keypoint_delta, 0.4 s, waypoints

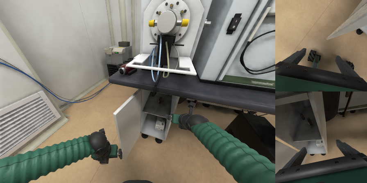R 251 475 393, 12 70 70, 98 1 -17, 110. L -156 610 220, -1 99 17, 100 0 9, 110. Base. Head 0 34. Camera 637, 0 57 82, 100 0 0

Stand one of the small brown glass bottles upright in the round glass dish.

R441519546584481511464477518 L500500500443500495556500504 B501500500
